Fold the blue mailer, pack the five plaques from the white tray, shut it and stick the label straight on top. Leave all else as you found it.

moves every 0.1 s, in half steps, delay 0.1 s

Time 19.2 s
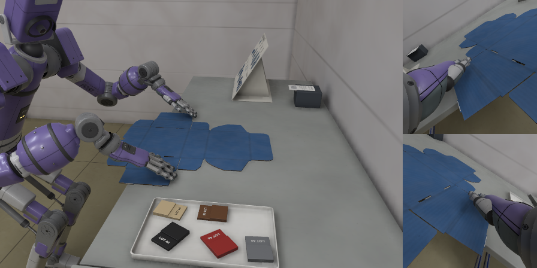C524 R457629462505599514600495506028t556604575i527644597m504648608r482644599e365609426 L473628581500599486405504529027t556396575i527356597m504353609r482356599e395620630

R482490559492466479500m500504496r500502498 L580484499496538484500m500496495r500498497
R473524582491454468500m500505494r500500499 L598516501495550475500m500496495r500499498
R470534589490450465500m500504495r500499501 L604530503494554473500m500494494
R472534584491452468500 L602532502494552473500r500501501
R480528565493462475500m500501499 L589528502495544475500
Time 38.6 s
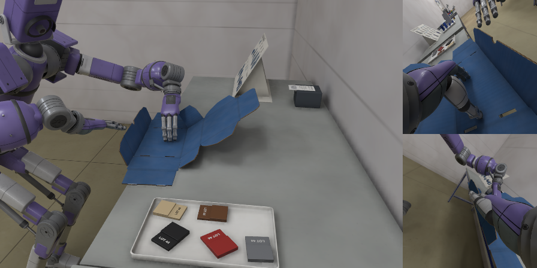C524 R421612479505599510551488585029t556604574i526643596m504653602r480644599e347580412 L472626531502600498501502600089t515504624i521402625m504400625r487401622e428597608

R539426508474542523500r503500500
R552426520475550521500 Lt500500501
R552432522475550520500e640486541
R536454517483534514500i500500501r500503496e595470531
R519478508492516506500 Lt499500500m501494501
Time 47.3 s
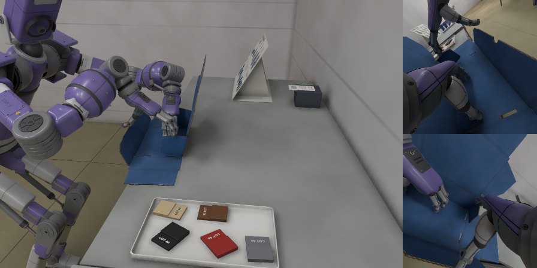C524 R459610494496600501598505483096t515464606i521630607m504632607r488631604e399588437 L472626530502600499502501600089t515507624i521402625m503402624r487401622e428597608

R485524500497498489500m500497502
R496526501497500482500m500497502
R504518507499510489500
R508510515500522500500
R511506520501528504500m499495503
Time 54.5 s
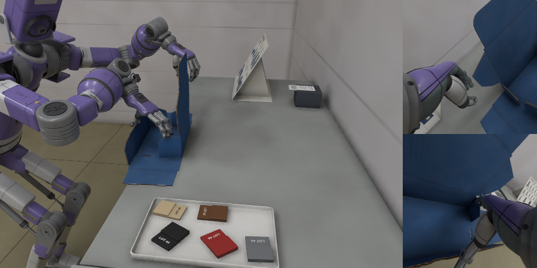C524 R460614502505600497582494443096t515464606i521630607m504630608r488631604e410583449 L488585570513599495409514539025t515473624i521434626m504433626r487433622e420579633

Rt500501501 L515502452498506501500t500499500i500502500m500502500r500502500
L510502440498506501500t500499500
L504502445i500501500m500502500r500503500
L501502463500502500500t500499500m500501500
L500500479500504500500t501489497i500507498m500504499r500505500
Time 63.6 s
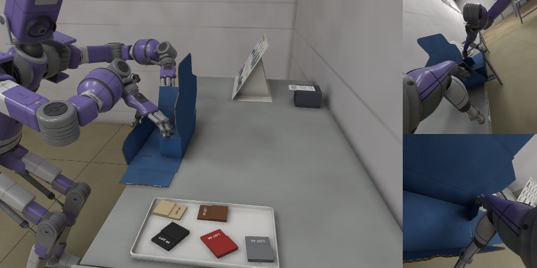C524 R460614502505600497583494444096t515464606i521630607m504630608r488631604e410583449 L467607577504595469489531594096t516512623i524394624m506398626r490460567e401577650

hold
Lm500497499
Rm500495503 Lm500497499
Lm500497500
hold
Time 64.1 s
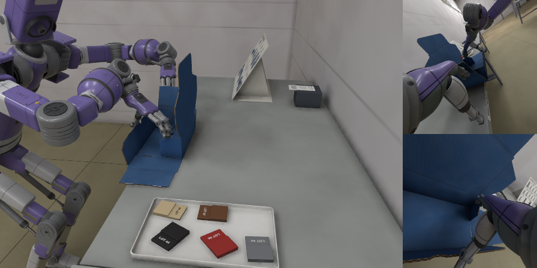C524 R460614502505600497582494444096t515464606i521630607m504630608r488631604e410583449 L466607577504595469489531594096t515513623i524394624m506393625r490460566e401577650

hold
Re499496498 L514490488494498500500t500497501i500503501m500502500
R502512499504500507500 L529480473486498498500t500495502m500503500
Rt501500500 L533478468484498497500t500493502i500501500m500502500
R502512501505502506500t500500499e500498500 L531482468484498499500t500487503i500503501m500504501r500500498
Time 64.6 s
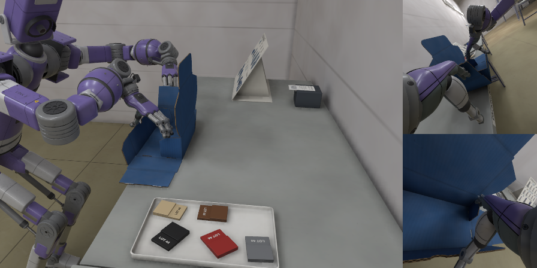C524 R460614502505600497583495444096t515464606i521630607m503631608r488631604e410582449 L470604573506593463488537592096t515509624i524396625m506396625r490460566e405578647

R505512504505508506500m501495503e506492508 L529484467484498499500t500478502i500507502m500509501r500500497
R508512507503514505500e512490516 L526486464482498499500t501474501i499510503m500512501r500500497
R510512507502518507500t501501501e514490521 L515498459476500497500t501468498i499514503m500516500r500500497
R510510509505518506500m500494504e514492523 L502512453470502495500t502473495i499513501m500514499r500500497
R506510506503512505500 L495522448468502496500t499512498i501503497m500506499r500500503
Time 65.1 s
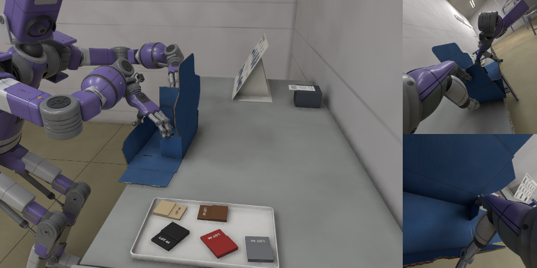C524 R462614504504600497576495435096t513463605i521630607m505631607r488631604e413579453 L476601563507584446488555583048t516475626i523412629m506411626r490460562e409584643

L496528446468502496500t499520500i501503495m500502499
Rt503501501m499493505 L494526444472502496500t499527501i502495494m500494500e500568473
R502510501 L494518444478502497500t500510500i502491495m500498500e502568467
R504508499t504501501m499492505e500496500 L492514450496502499500t500507500i502485497m500496500e508534473
R506504500m500491505e501486498 L495514455518502501500t500501500i502488499m500501500e519490485
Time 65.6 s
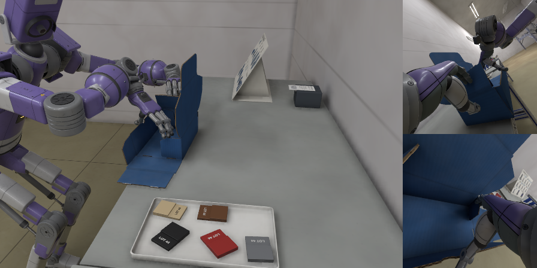C524 R462614504504600497574495433096t514463606i521630607m503632607r488631604e414578454 L474606547509569428492573568067t515494625i524412622m506412625r490460566e410598636

R509500499e501484498 L495514463541504504500i501493500
R509500499502500501500e501486498 L496516474556504507500t500498500i499505503m500502501
R504500499e501488498 L503518484557506505500t500497500i499510503m500501500
R502502501e500498500 L505520491547508502500t501487499i498515502m500506499r500500498
Rm501497502 L506518495535508502500t501472497i499519500m500513498r500500497
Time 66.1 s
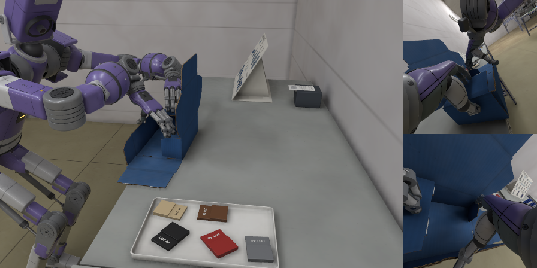C524 R463613504504600497574495433096t517464606i521630607m504627610r488631604e414575453 L474610541503592460493540591064t515492625i524413625m506414625r490460566e420584630

Rt500500501m501498501 L505516497527508502500t502463492i498521498m500519496
Rm501499500 L503510497516506501500t501475495i499511499m500513498r500500497
Rt498499500m500499500 L501504496508502500500t501485497i500510499m500512499r500500497
Rm500499500 Lt500497499
Rt499500499m500500501 Lt500501500i500505500m500506500r500500497
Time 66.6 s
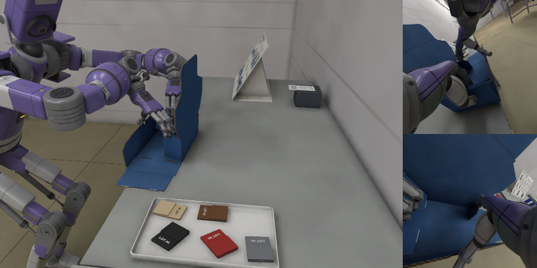C524 R464613504504600497574495433096t516464607i521630607m504628610r488631604e414575453 L474613542500597477497523597026t516471623i523431624m506427624r490459561e424581626

Rm500501500 Lt499502500i500502500m500503500
Lt499502501i500499501m500501501r500499497
Lt500502501i501498501m500499501r500499499
Rm501500500 Lt500502501r500499500
Li500499500r500500502
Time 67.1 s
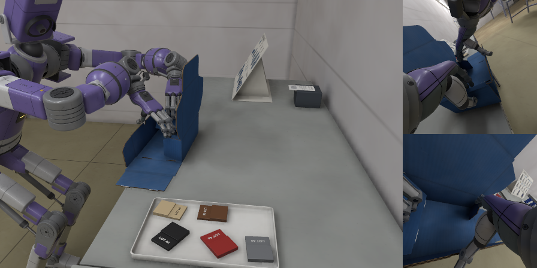C524 R464613504504600497574495433096t515464606i521630607m504629609r488631604e414575453 L474613542500597476497524597030t515476624i524432625m506429625r490459558e424581626

Rm501500499 Lt500502500r500500503
R502502501500504500500 Li500497500r500502507
R503504503500506500500e506490508 Lt500502500i500495500m500499500r500501506
R505504504498508499500m500500501e507484511 L506506494506506500500t500507500i500491500m500493500r500501505
R505502504498508499500e507488512 L515510484515512498500t500502500i500497500m500497500
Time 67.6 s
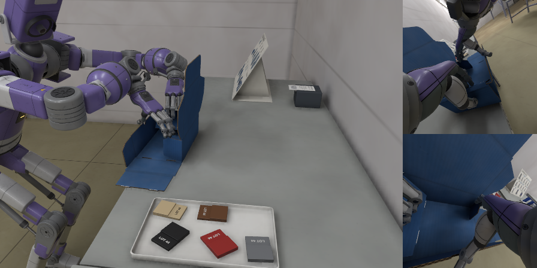C524 R464613505504600496571494430096t515464606i521630607m504631607r488631604e415573455 L475613541500598478499522598038t515479624i524427625m507426625r490460565e425581625

Re504490507 L519514479520516498500t500505500i500496500m500494500
R502502501500502500500 L516514482521516498500t500500501i500501500m500498500
L512510489524514497500m500502500
Rm500498501 L508506494528514496500t500494500i500502500m500502500
L505506497533512495500t501491499i500504500m500504500r500499498
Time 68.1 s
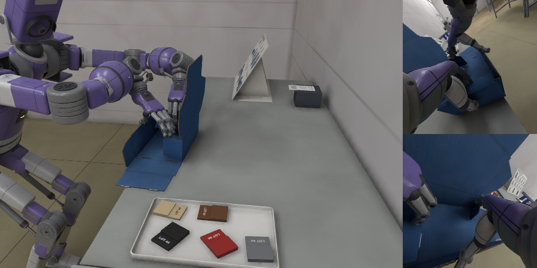C524 R465613505504600495569493428096t515464606i521630607m504632608r488631604e416572456 L478616538500600499514501599044t515482625i524424625m507422625r490460566e432577612

L504504499533512495500t500491498i500504499
L504504501526510496500t500492498i499505499m500504499r500500497
Rm500497501 L504502501520508496500t499492498i499506499m500504499r500500498
L501500502m500505499r500500498
Lt499492499i500506500
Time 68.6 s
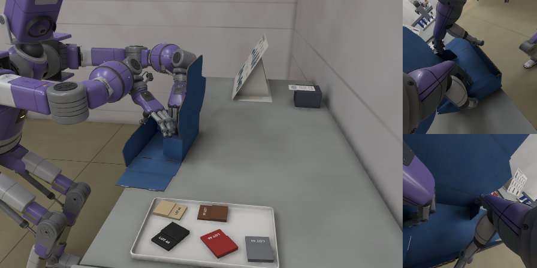C524 R465613505504600495569493428096t515464606i521630607m504629608r488631604e416572456 L479617539504598520521479596034t515476624i523427625m507426625r490459563e435572604

L501500504t500491498i500506499m500505499
Rm500501500 L503500505t500490498i500507499r500500499
L503500505t500489498i499509499m499506499
L501500504t500488498i499509499m499506499
Rt499500500 L501500504t500488497i499510498m499507498r500499499
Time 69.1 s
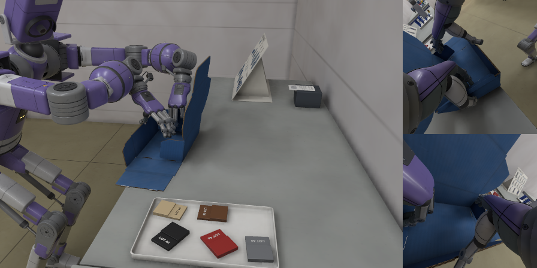C524 R465613505504600495569494428096t516464606i521630607m504630609r488631604e416572456 L480617540504598520521480596029t515472623i524430625m506428624r490459562e435572604

Rm500501500 Lt500486496i499511497m500508498
Rt498500501 Lt500485496i499512497m500509498
Lt500484495r500500499
Lt501483495m500508498
L499500502498500501500t501481494i499511497m500509497r500500499
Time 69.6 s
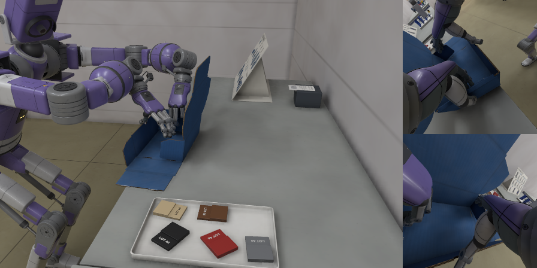C524 R465613505504600495569494428096t515463607i521630607m504631608r488631604e416572456 L480617540504598520521480596025t515471624i524433625m506431625r490458560e434572604

Rt497501500 L500498506486500504500t501480494i499512497m500510497
L503496509475500505500t501479493r500500499
L503496509474500504500t501478493i498513497m500511497e492514527
Rt499500500 L503496509477500506500t501478492i498515496m499511496
L501498504486500504500t501478492i498516495m499512496
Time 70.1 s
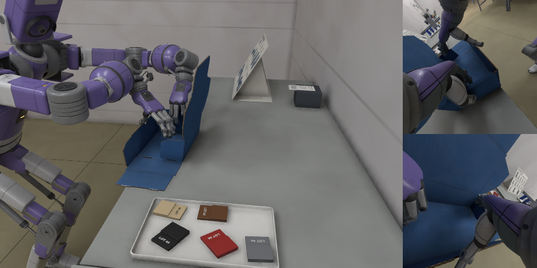C524 R465613505504600496569494428096t514464606i521630607m504631608r488631604e416572456 L480616542501600503521497598020t515467623i524433625m507432625r490459559e432576610

Lt501477491i498518494m499513495r500499499
Lt502476490m500513495
L500500500500502500500t502474489i497517494m500513495
Lt502473489i497517494r500500499
Lt502472488i497518494m499513495
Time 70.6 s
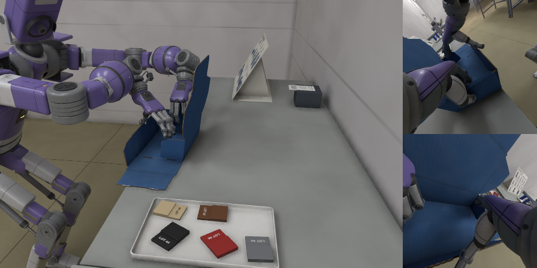C524 R465613505504600496569494428096t514464606i521630607m504631608r488631604e416572456 L480616542500600498522502598017t515467623i524435625m506434624r490458558e432576611

hold
Rt500501499 Lt503470487i498519493m499514494
L498498499
Lt504468486i498520493m500515494r500499499
Lt504467484m500515493
Rt500501501
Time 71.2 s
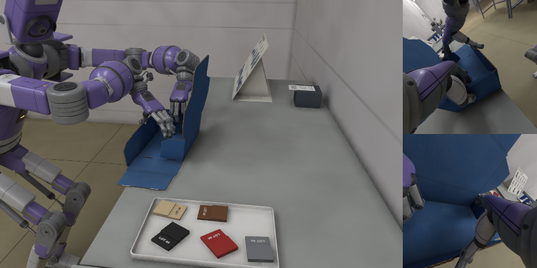C524 R465613505504600496569494428096t514464605i521630607m504631608r488631604e416572456 L480616542500600498522502598016t515467623i525436625m506435624r490457557e432576611

Lt503466483i496521492m499516493r500500499
Rt501501501
R501492496500498500500e497484491
R501480490502494501500e493466483
R498478479502486501500t500500501e483460468
R497488468503478503500t500499500e472462454
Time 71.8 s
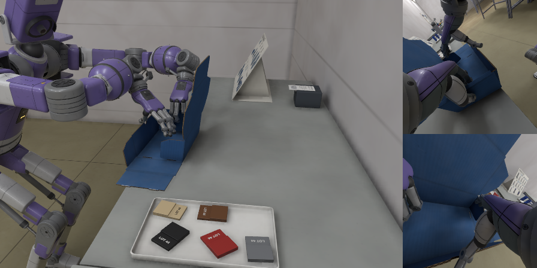C524 R465611503504600497572495431096t515464606i521630607m504631608r488631604e414566452 L480616542500600498522502598016t515466623i524436625m506435625r490457556e432576611

R497496463505476506500e468482448
R496500465505478506500e467496450
R496508478502486501500
R496514493499494498500
R493516502497504495500 L499500502
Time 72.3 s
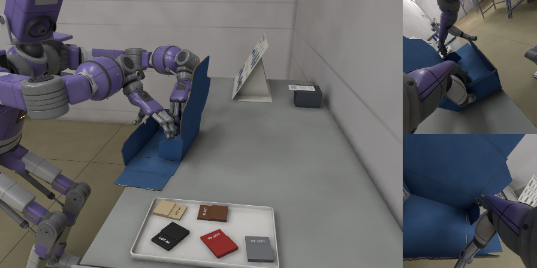C524 R464611496502600499583498444096t515464606i521630607m504631608r488631604e407564442 L480616542500600498522502598016t514466623i524436625m506435625r490457556e432576611

R491514508497510495500 Lt504471487i497518493m499514494
R499510510499516498500 Lt501487496i499508498m500506498
R505506510500520500500m500496502 Lt500501500i500499500m500499500
R509506511499520502500m499495502e520490531 L501506498511500497500t500501500i500499500
R512506510499520502500t502500500m499494502e518478531 L500512494523500494500t500501500i500498500m500498500
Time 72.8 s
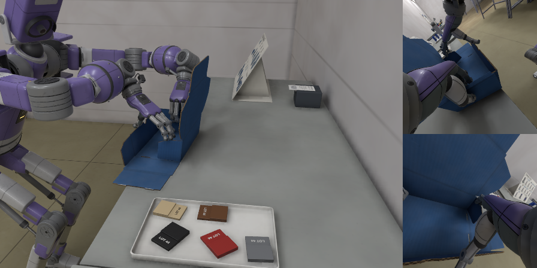C524 R464613498504600497575495434096t512463606i521630607m504633606r488631604e411564448 L480616542500600501522499598021t514469624i524434625m506434625r490457556e432576610

R511504505500516500500t504500500m499494503e512482522 L500516492527500494500t500501500i500498500m500498500
L502520492527500494500t501500499i500498500m500497500
R504506501t505500500 L503520490529500494500i500498500
Rt505500501 L500520492529500494500
Rt506501501 L502512494518500495500t501496499
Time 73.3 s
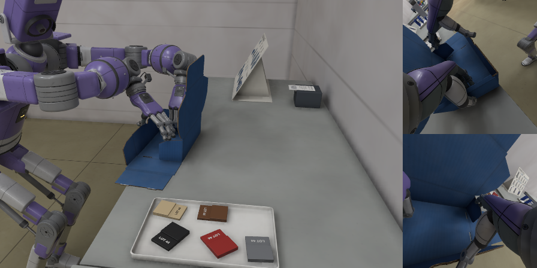C524 R465613499504600496570494429096t513463605i521630607m503630608r488631604e412562450 L480621541506596527521472594029t514474624i525430626m506430625r490457556e435572602

Lt501498500i499503499r500503510
Rt506501501 Lt501493499i499505499m500503500r500503509
Rm501498502 Lt502486497i498509498m500506498r500501504
Lt503474492i498514497m499512496r500499498
Rm501499502 Lt505462484i497519494m499517493r500500497
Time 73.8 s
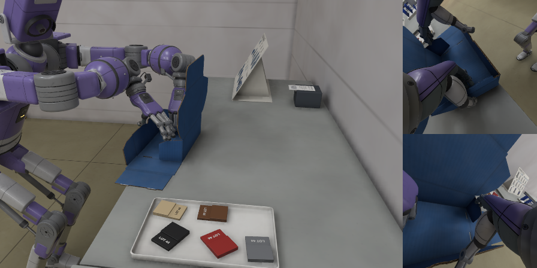C524 R465613499504600496571494429096t515463606i521630607m503630608r488631604e412562450 L480621541507595530521469593025t515473624i524434625m507432624r490459563e435571601

Lr500500497
Lt504466484i498516494m499514494
L500498500496500501500i499516494m499514494r500499497
Rt502502501 L501494504487500502500
L502492507482500505500t505466484m500513495r500499497
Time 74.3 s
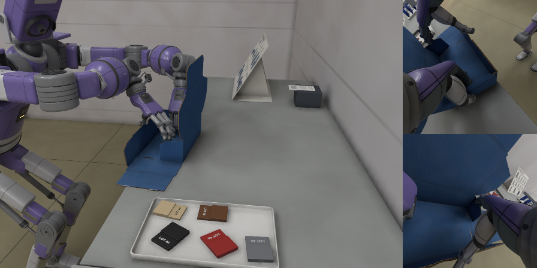C524 R465613499504600496570494429096t517463606i521630607m504631608r488631604e412562450 L480621541506596528521472594014t514467623i523439624m505438623r490458559e435572603

Rt501502501 L503488509482500505500t504467485i498513496m500511496r500499498
Rt500502502m500497501 L504490507487498502500t503471488i498509497m500506498
Rt499502502 Lt502476490i498505498m500502499
Rm499497501 L500492500496500501500t500481493i499503499m501499500r500501499
Rt498501501m499497501 L500486500496500501500t500485495i500501499m501497501
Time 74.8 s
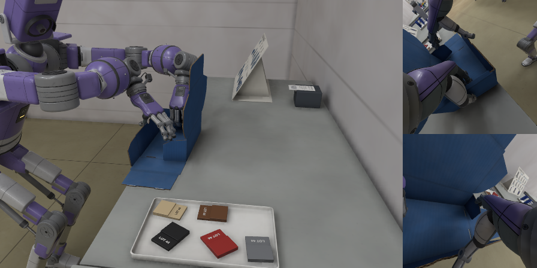C524 R465614499504600496570495429096t517465607i521630607m505629609r488631604e413562451 L481619542504598517522482596013t516467623i523438624m506440623r490455558e434573606

Rm499501499 L500484500493498502500t498488496i500504499
Rt498499499m500502499 L500484500t497486495i499506498m500500501r500501499
L501490502491500501500t499474489i498512496m499508496
L501496504487500502500t501466483i498516494m499512494
L500500506486500504500r500501499
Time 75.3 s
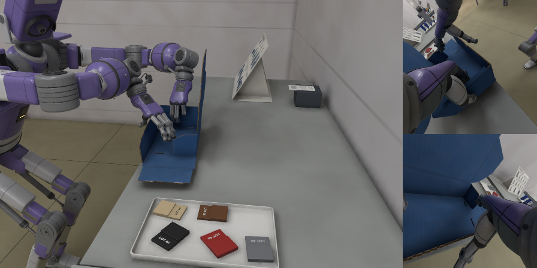C524 R465614499504600496570495429096t515464607i521630607m504630608r488631604e413562451 L481616542503599512522488597011t516466623i523438624m506441622r490456557e433574608

L501498504487500502500t501467484i498517494m500511496r500501499
L501500502491500501500t500468484
Lt500469484i498516494
hold
hold
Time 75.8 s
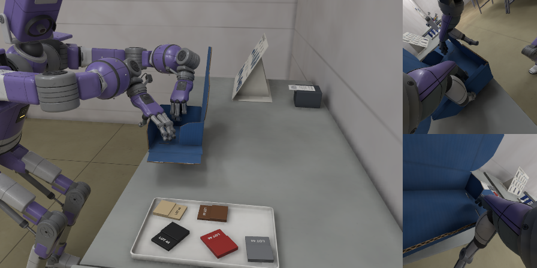C524 R465614499504600496570495429096t515464606i521630607m504630608r488631604e413562451 L481616543501600505522495597005t516463622i524441624m506444622r489456557e433575609

L500498500
hold
R498500499 Lt499468483i496514494
R496498499r500501501
hold
R500500500
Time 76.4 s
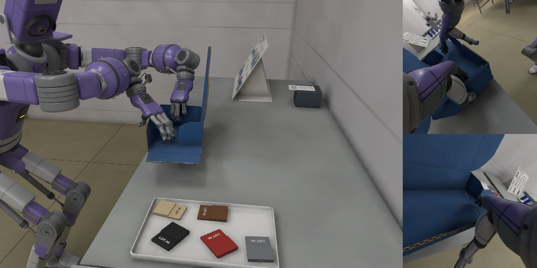C524 R465613499504600496570495429096t515464606i521630607m504630608r488632605e412562450 L481616543501600505522495597005t516463622i522441624m506444622r489456557e433575609

hold
hold
Rr499499499
Lt498468483
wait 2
R494478500e498478499 L498502499502500499500
R489454503r501500500e494452498 L494504498509502499500e503490497
R485444502e490440499 L492506500511504499500
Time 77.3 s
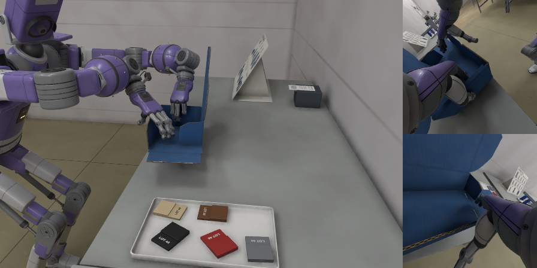C524 R463609499504600496570495429096t515464606i521630607m504630608r487631604e412557450 L480617543502600508523492597005t516463622i522441624m506444622r489456557e433574609

R484450497502494501500t500502503i500497503m500497503r501497503e483444493 L492504500511504497500t497469483e502490494
R481468481501480502500t500508507i500492507m500492507r500492508e469468465 L490508499511504499500e502496494
R475482465501466504500t500512509i500489510m500488510r500489510e454492438 L490504499509506499500
R470490455501458502500t500511508i500488509m500488509r500488509e441504425 L489500501507506498500
R467496450501452502500t500508505i500487508m500487508r500487509e429512419 L486500504504506499500
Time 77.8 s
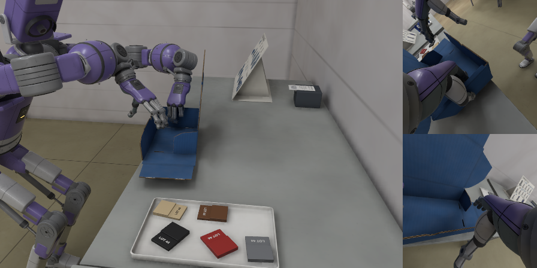C524 R457601493503600498584496446096t515475615i521619616m504619618r488620614e402550439 L478618543504598518527482594005t515463622i522441624m506444622r489456557e434572607

R468498448501450504500i500486508m500487507r500487508e420514421 L486500506500506500500
R469498451503452505500t500503502i500489506m500488505r500487505e415518428 L485500508500508500500
R469498451503452503500t500503502i500490505m500489503r500486502e411522435 L485500508500508500500t496469484i499514495
R470498453501454502500t500505503i500490502m500490501r500495500e419522450 L485500508500508500500
R482498471501472502500t500508504m500494500r500495500 L486500506502508501500
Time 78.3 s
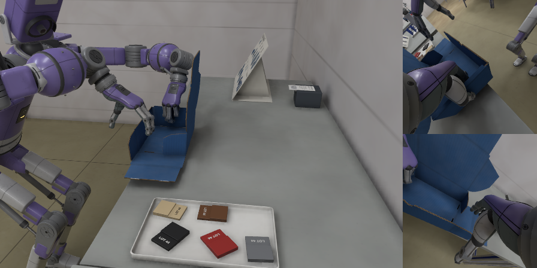C524 R448600478500600500600500492096t515483620i521599626m504599625r488601621e379555420 L473618546506598519534480592005t515463623i523442624m506444622r489456557e433572610

R495500490t500510504m500497500 L488502507502506501500
Rt500512503 L492506506500504500500t497468483i498512495
R500500500500500500500t500503501i500497500m500498500 L495508503
Rt500516503i500491501m500495500 L498508499
Rt500503500i500501500m499500500 L500508500
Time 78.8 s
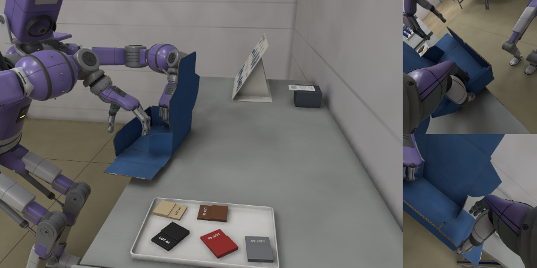C524 R448600478500600501600500494086t515494624i521594626m504596625r488598621e377556419 L472619546506598519537480591005t514463623i524442624m506444622r489456557e432573611

Rt500502500m500501500 L500506500
Rm500503500 L500502500
hold
hold
L500500500500494500500t495471485i499510496m499506497r500501499
L500502500500490500500t494476489i499507498m500504499
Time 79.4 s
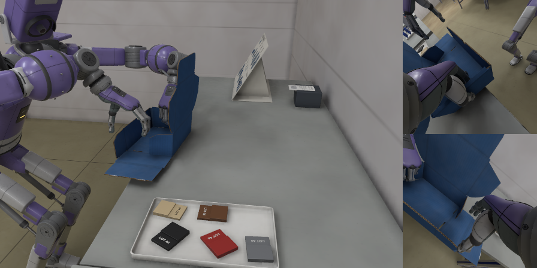C524 R448600478500600501600500494086t515496624i521597625m504597625r488598621e377556419 L472620546506598520536480591005t514463623i524442624m506444622r489456557e432574612

L502504501t493480491i500504498m500502499
L500506500500498500500t495483493i499503499m500501500
L501508498t496485494i499502499m500501500
L501512498502500501500t497486495m500500501
L501514498t497487495m500499500
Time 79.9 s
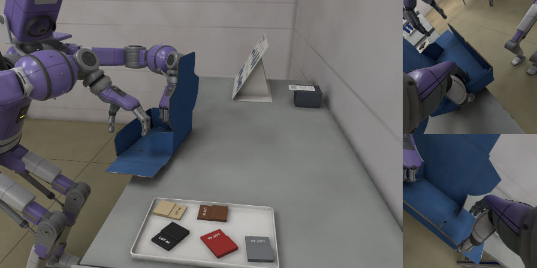C524 R448600478500600501600500494086t515496624i521597625m504597625r488598621e377556419 L472621546506598521532479592007t512464623i524442624m506443622r489456556e432574612

L500516500t498488495m500499500
L500518500i500501500
L500518500502500501500t500488496
L500516500
L500516500t501489497
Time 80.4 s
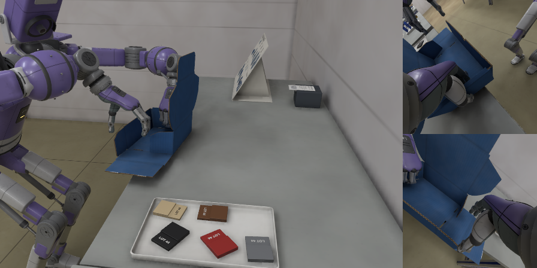C524 R448600478500600501600500494086t515496624i521597625m504597625r488598621e377556419 L472623546506597522532477592008t510464622i524441624m506442623r489456555e432575611

hold
Lt502488497i500503500m500502500
Li500503499
hold
hold
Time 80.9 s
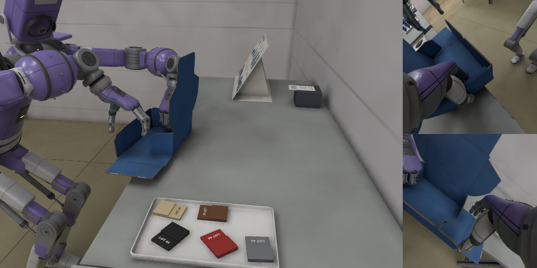C524 R448600478500600501600500494086t515496624i521597625m504597625r488598621e377556419 L472624546506597522532477592008t511464623i524441625m506443623r489456555e432575611

R523502542499490502500t500502500i500497500m500497500r500497500 Lt502487496
R543502586499478502500t500508500i500495500m500495500r500495500 Lt503487496m500501499
R550504603498474499500t500506500i500495500m500495500r500495500e584484555
R549504601501474498500t500504500i500495500m500495500r500494500e576484559
R546508594501476498500t500504500i500495500m500495500r500494500
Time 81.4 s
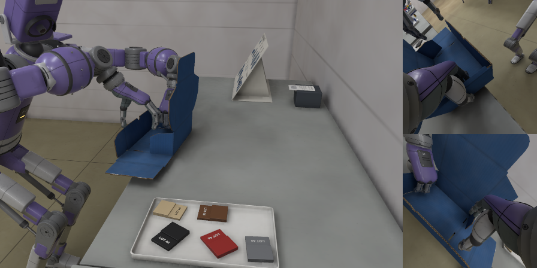C524 R456600495499600499600501509075t515503625i521592625m504593625r488593621e394553430 L472624546506597522532477592007t511464623i524441624m506443622r489456555e432575611

R543520584500478500500t500501500i500499500m500499500 Lt503488496
R535548557500484500500t500507500i500497500m500499500 Li499503500
R525578529501492498500t500499500i500499500 Lt504487496
R519594508t500505500i500496500m500497500e513546506 Lt504488496m500502499
R513592498t500499500i500499500m500498500e509544505
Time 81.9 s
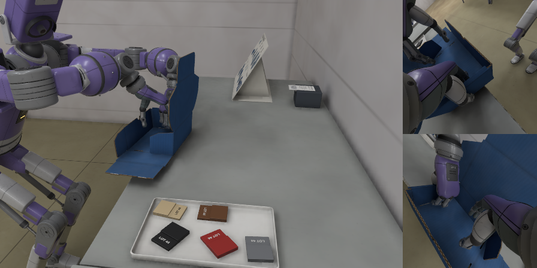C524 R466615511500600499597501523067t515506625i521588625m504589625r488588621e405560440 L472624546506597522532477592007t512464623i524441625m506443622r489456555e432575611

R507572498t500504500i500498500m500499500e504534501
R502548499t500498500i500501500m500499500
R502532501 L499502502m500500501
R498532499 L499496502t502486496
R497532497499500502500t501498500 L500490500499498502500i500502499
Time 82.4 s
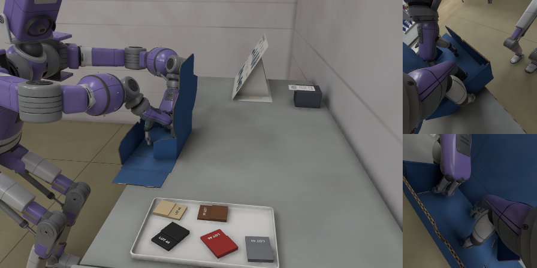C524 R467626511500600500597500523065t514507624i521587625m504586625r488588621e406566441 L471624546506597523533476591008t513465623i524441625m506444623r489456556e432575611

R495532496m500501501 L502486499t502485496i500504499m500502500
Rm500502501 L507480498496492501500t502485495i500505498
Rt502499500 L511474497492486500500i499505499m500502499
L513472498490484499500i499504499
Ri501501500m500503501 L515472500488484498500i499502499
